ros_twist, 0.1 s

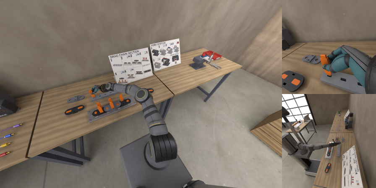R 685 268 82, -1 83 -56, 100 0 0, 7, tips 13 30 104, 17 49 105, 3 49 105. Base. Head -26 49. Camera 11 125 685, 59 -29 -75, -44 -90 0

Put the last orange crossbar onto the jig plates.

twist: {linear: {x: 0.000, y: 0.001, z: 0.012}, angular: {x: 0.00, y: 0.00, z: 0.00}}
gripper: {position: 0.004}
thumb: {thumb_x: 0.000, thumb_y: 0.000, thumb_z: 0.000}
index: {index_x: 0.000, index_y: 0.000, index_z: 0.000}
middle: {middle_x: 0.000, middle_y: 0.000, middle_z: 0.000}
cmd_vel: {linear: {x: 0.000, y: 0.000}, angular: {z: 0.00}}
head: {pan: 0.00, tilt: 0.00}
